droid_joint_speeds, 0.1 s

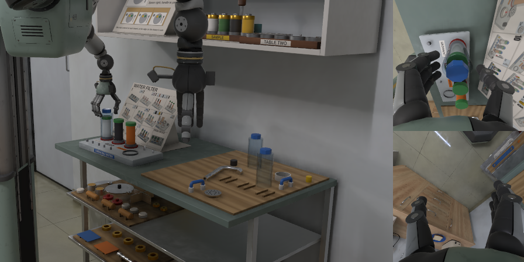R joints 116 53 -126 116 -70 8 59, 467 -300 363, 0 0 -100, 0 100 0, 126, tips 0 -75 145, 23 74 147, 0 74 147, -23 74 147. L joints -39 57 65 27 -75 -28 -144, 10 818 162, 1 0 -100, 76 65 1, 72, tips 0 45 145, 23 -44 146, 0 -45 146, -23 -44 146. Torso joints 945. Base. Camera 535 -1371 614, -4 97 -23, 100 5 2

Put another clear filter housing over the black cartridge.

[-0.02, 0.00, -0.01, 0.00, 0.01, -0.01, 0.00, 0.00, 0.000, 0.000, 0.000, 0.000, 0.000, 0.000, 0.000, 0.000, 0.000, 0.000, 0.000, 0.000, 0.33, -0.18, 0.79, -0.03, 0.04, -0.98, -0.51, 0.42, 0.000, 0.000, 0.000, 0.000, 0.000, 0.000, 0.000, 0.000, 0.000, 0.000, 0.000, 0.000, 0.008, 0.000, 0.000, 0.00]
